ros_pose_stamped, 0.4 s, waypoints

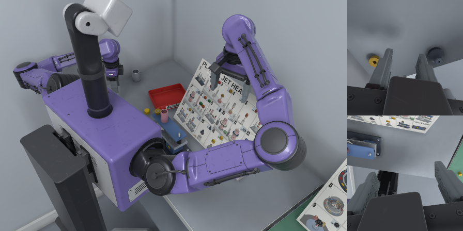R 400 -181 383, 0 0 -100, 19 -98 0, 94. L 365 412 81, 0 -1 -100, -69 -72 1, 41. Base. Camera -257 -594 1014, 51 51 -70, 71 -71 0
right_pose: {position: {x: 0.3996, y: -0.1805, z: 0.3835}, orientation: {x: -0.995, y: -0.095, z: 0.000, w: 0.002}}
right_gripper: {position: 0.0940}
left_pose: {position: {x: 0.3654, y: 0.4116, z: 0.0812}, orientation: {x: 0.928, y: -0.372, z: 0.002, w: 0.005}}
left_gripper: {position: 0.0410}
base: {forward: 0.0000, left: 0.0000, turn_left: 0.000}

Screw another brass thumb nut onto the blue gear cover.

right_pose: {position: {x: 0.4000, y: -0.1805, z: 0.3833}, orientation: {x: -0.995, y: -0.095, z: 0.000, w: 0.001}}
left_pose: {position: {x: 0.3654, y: 0.4981, z: 0.0485}, orientation: {x: 0.979, y: -0.202, z: -0.001, w: -0.001}}
